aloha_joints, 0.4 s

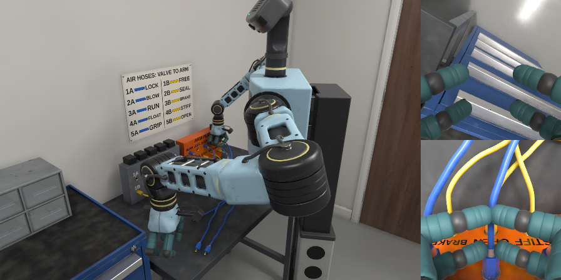R joints 21 99 -62 100 92 -48 -58, 303 -529 919, 0 0 -100, 49 87 0, 0, tips 19 -6 108, 19 6 109, -19 10 108, -19 -10 108. L joints 75 104 -91 136 81 -76 -56, 293 371 1031, 0 -1 -100, -1 100 -1, 33, tips 19 25 110, 19 -25 110, -19 -25 110, -19 25 109. Torso joints 832. Base. Camera 84 919 1549, 17 -91 -37, -99 -17 -2
[1.300, 1.817, -1.597, 2.375, 1.410, -1.322, -0.986, 0.30, 0.019, 0.025, 0.110, 0.019, -0.025, 0.110, -0.019, -0.025, 0.110, -0.019, 0.025, 0.109, 0.361, 1.730, -1.089, 1.744, 1.614, -0.835, -1.009, 0.00, 0.019, -0.006, 0.108, 0.019, 0.006, 0.109, -0.019, 0.010, 0.108, -0.019, -0.010, 0.108, 0.832, 0.000, 0.000, 0.000]

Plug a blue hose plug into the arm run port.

[1.300, 1.819, -1.597, 2.376, 1.410, -1.322, -0.987, 0.30, 0.019, 0.025, 0.110, 0.019, -0.025, 0.110, -0.019, -0.025, 0.110, -0.019, 0.025, 0.110, 0.363, 1.725, -1.084, 1.738, 1.615, -0.842, -1.014, 0.30, 0.019, -0.025, 0.110, 0.019, 0.026, 0.109, -0.019, 0.026, 0.109, -0.019, -0.028, 0.109, 0.832, 0.000, 0.000, 0.000]
